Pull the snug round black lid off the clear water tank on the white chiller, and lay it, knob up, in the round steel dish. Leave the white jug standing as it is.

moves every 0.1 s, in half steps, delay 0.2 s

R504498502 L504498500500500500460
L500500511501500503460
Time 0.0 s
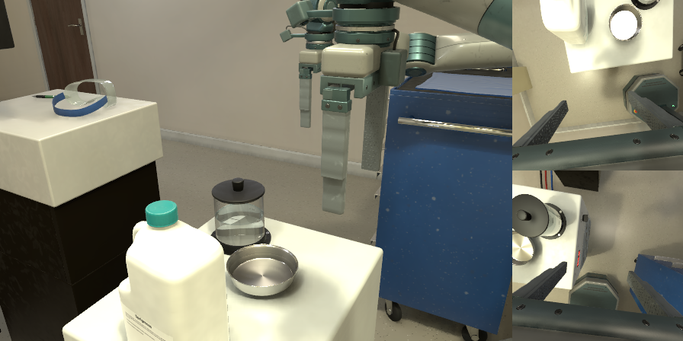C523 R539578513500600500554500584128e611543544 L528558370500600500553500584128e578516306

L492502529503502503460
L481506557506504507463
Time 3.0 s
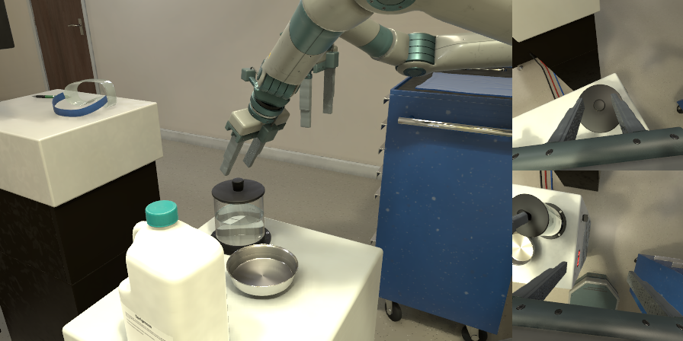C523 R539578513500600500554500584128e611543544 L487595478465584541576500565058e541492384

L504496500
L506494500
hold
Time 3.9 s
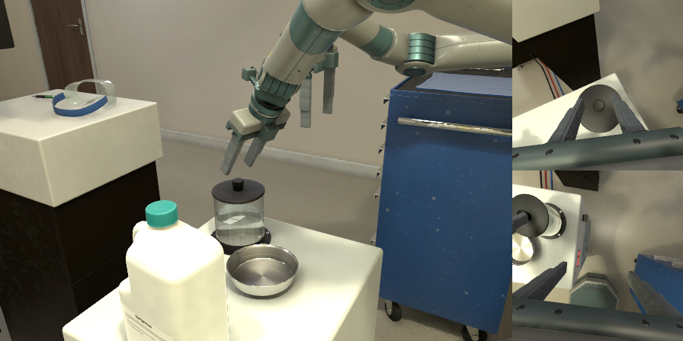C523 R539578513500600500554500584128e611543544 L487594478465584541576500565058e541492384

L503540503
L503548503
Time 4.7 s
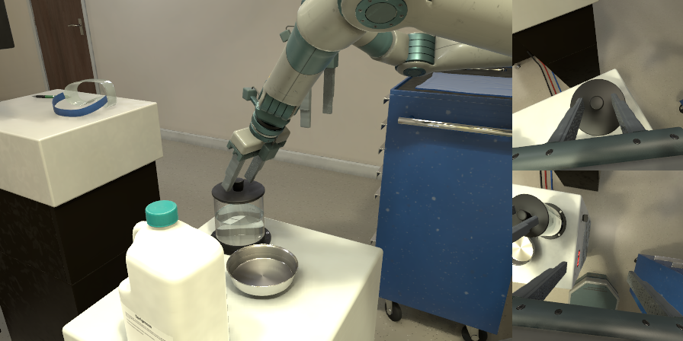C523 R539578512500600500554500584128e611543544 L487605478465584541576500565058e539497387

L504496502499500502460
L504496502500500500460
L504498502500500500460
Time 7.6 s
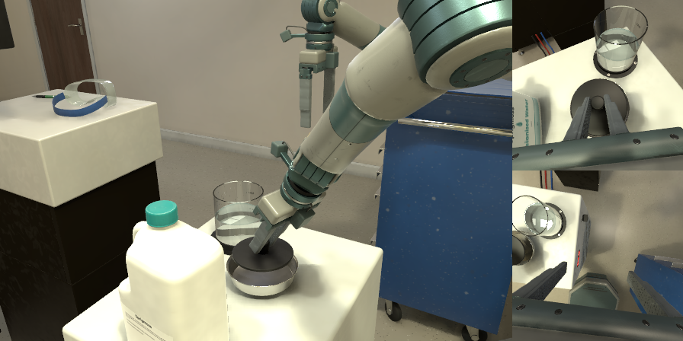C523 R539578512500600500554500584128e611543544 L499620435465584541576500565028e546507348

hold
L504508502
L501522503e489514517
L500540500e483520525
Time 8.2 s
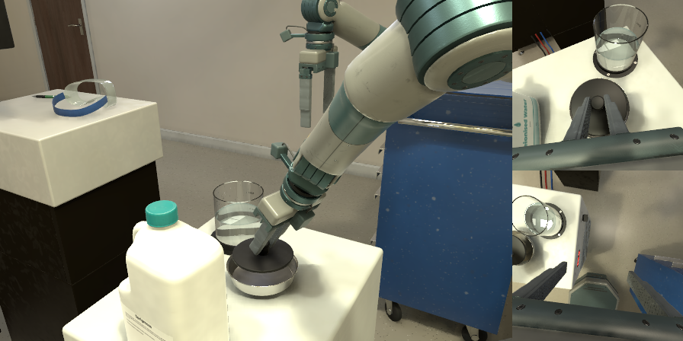C523 R539578512500600500554500584128e611543544 L499623436465584541576500565028e545509349

L504534502e483498547
L503522499e485492546
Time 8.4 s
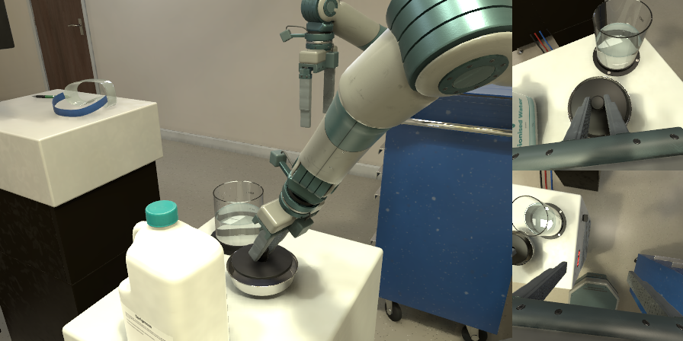C523 R539578513500600500554500584128e611543544 L499628436465584541576500565028e543510352

L504516500e487492542
L503508499e491494531
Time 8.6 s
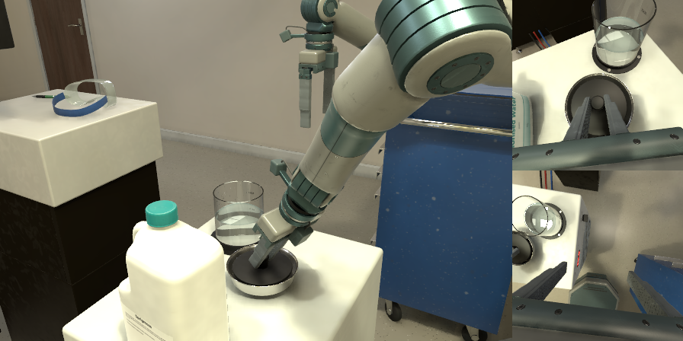C523 R539578513500600500554500584128e611543544 L499630436465584542576500565028e542509356

Le493496521
hold
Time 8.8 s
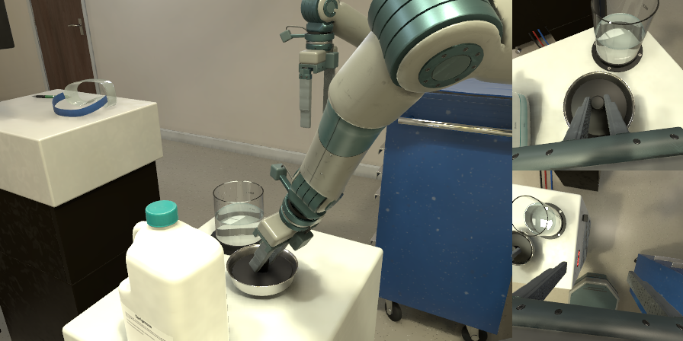C523 R539578513500600500554500584128e611543544 L499632436465584542576500565028e541508358

hold
hold
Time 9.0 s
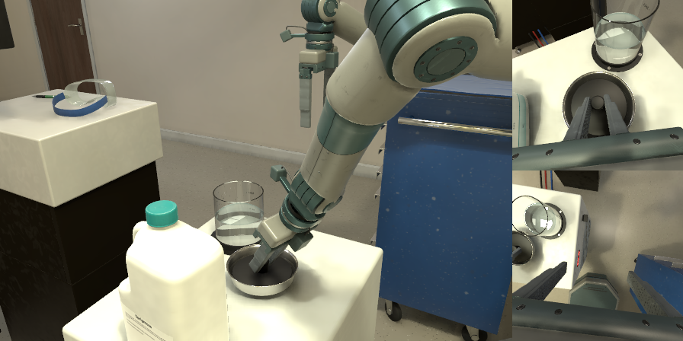C523 R539578513500600500554500584128e611543544 L499632436465584542576500565028e541508359

L503500499500500500530
hold
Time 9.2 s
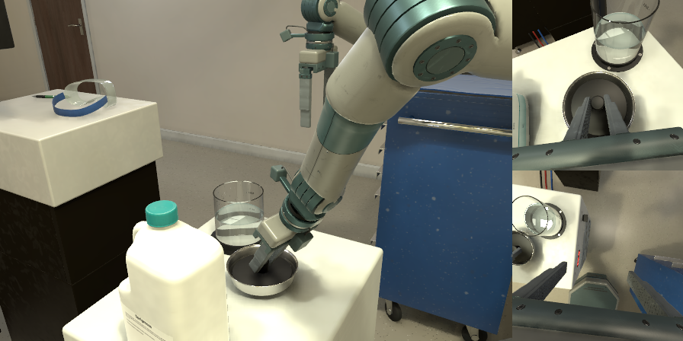C523 R539578513500600500554500584128e611543544 L499632436465584542576500565028e541508359

L503498499
hold
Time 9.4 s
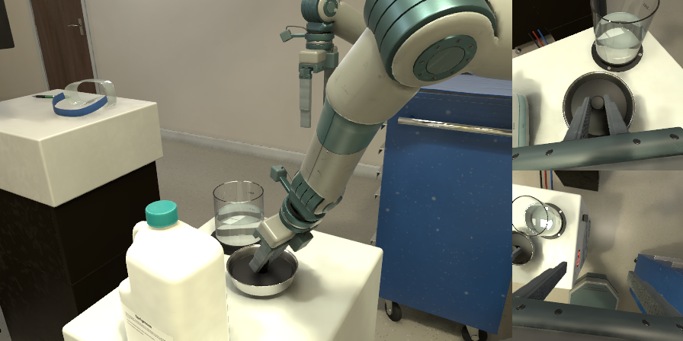C523 R539578513500600500554500584128e611543544 L499633436465584542576500565054e541508358

hold
L504492502
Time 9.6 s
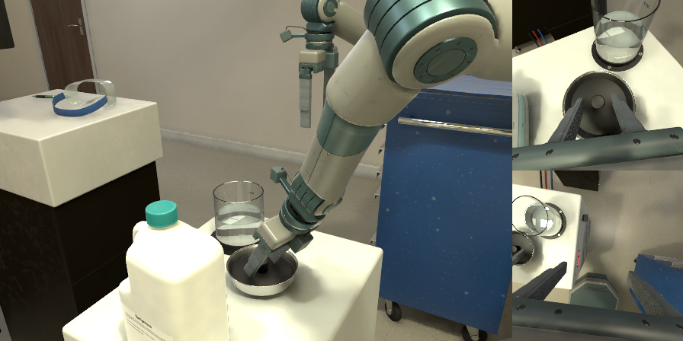C523 R539578512500600500553500584128e611543543 L499633435465584542576500565058e541508358

L504484502
L503460499
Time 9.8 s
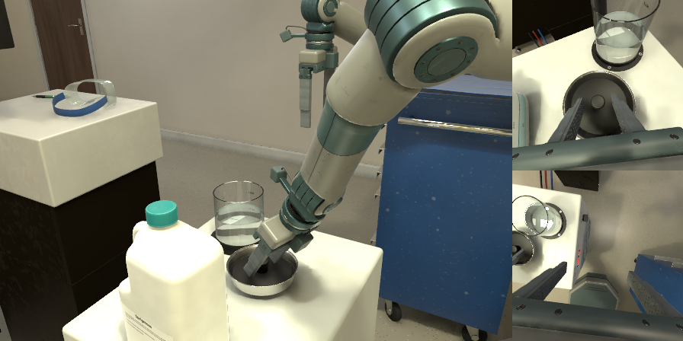C523 R539578512500600500554500584128e611543544 L499632435465584542576500565058e541508358

L503434499
L502406501
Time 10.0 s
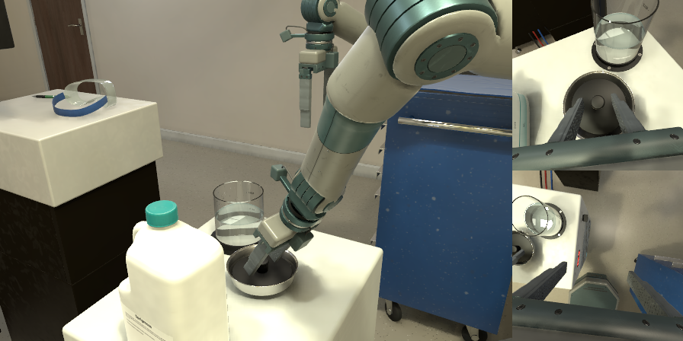C523 R539578513500600500554500584128e611543544 L499630435465584542576499565058e542506358

L501394503
L501400503
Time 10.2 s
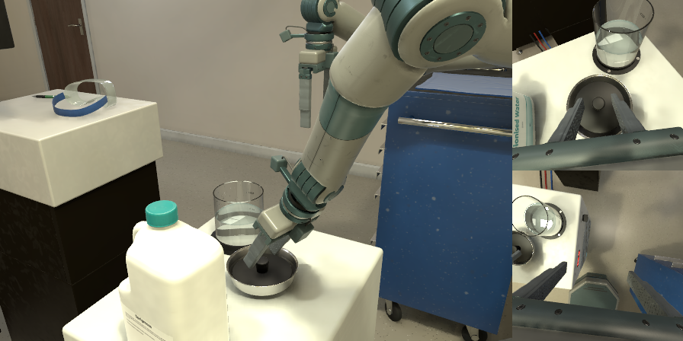C523 R539578512500600500554500584128e611543544 L499623435465584542576500565058e544499358

L502418501
L503448499
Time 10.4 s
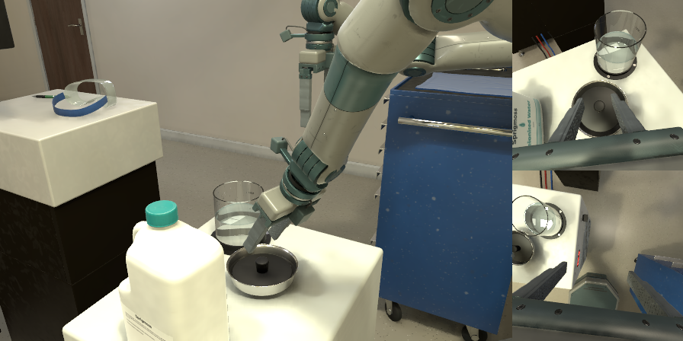C523 R539578513500600500554500584128e611543544 L499614436464583542576500565058e546490360

hold
hold
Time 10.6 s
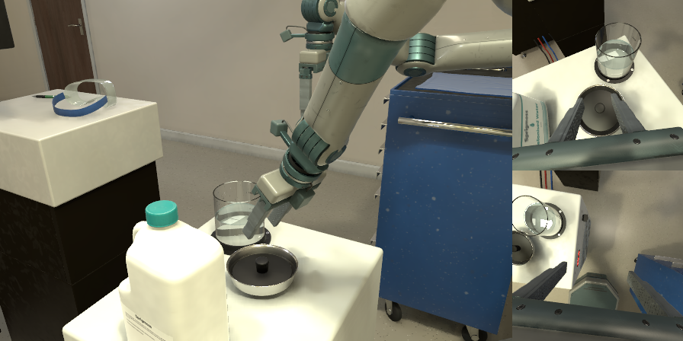C523 R539578513500600500554500584128e611543544 L499608436464584542576500565058e549484361

hold
hold
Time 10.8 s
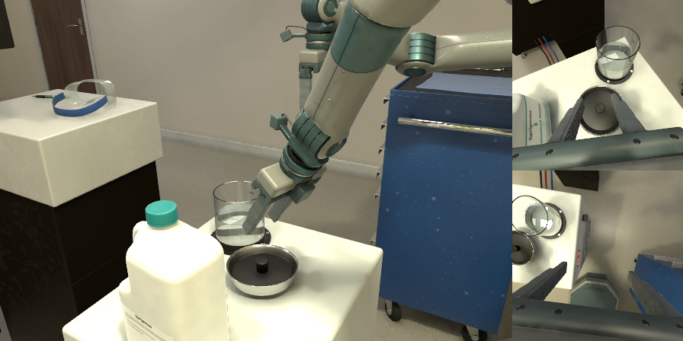C523 R539578512500600500554500584128e611543543 L499608435465584542576500565058e549483362

hold
hold
L503498503
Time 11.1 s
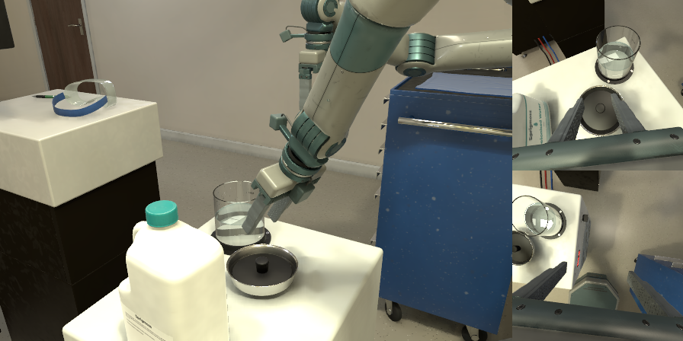C523 R539578512500600500554500584128e611543544 L499608435465584542576500565058e549483362

hold
hold
hold
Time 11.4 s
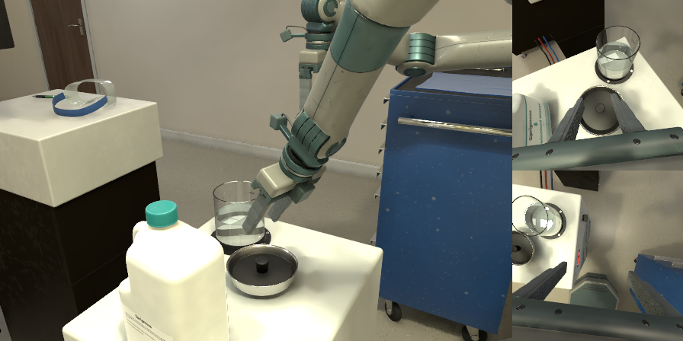C523 R539578512500600500554500584128e611543544 L499608436465584542576500565058e549483362

hold
hold
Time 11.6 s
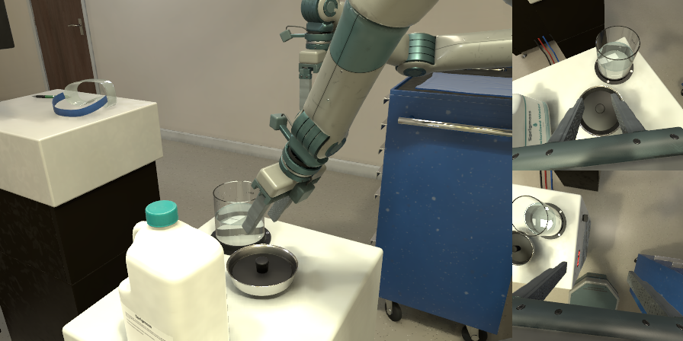C523 R539578513500600500554500584128e611543544 L499608436465584542576500565058e549483362

hold
hold
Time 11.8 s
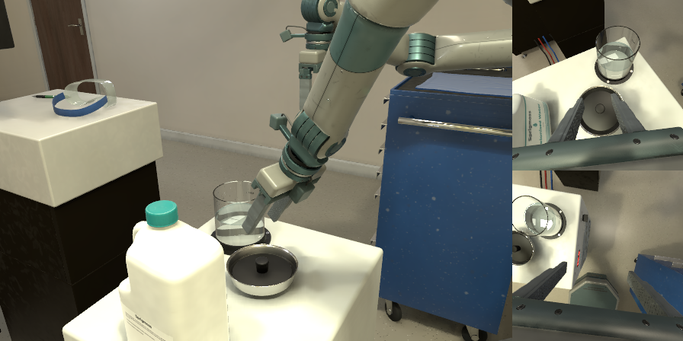C523 R539578513500600500554500584128e611543544 L499608436465584542576500565058e549483362

hold
hold
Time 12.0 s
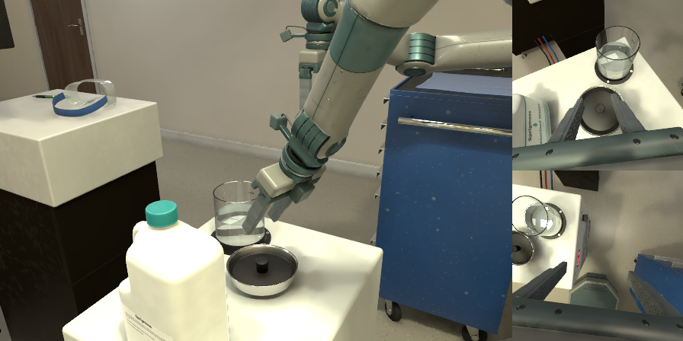C523 R539578513500600500554500584128e611543544 L499608436465584542576500565058e549483362

hold
hold
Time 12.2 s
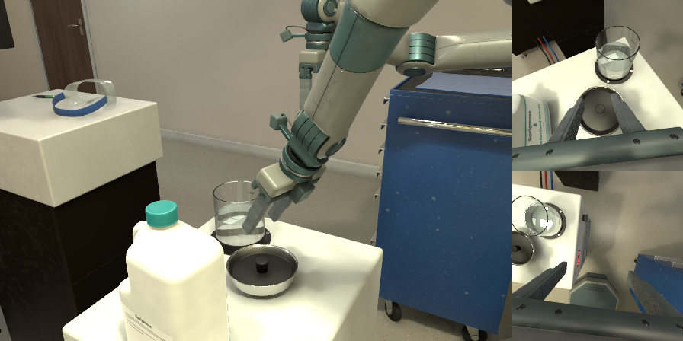C523 R539578513500600500554500584128e611543544 L499608436465584542576500565058e549483362

done
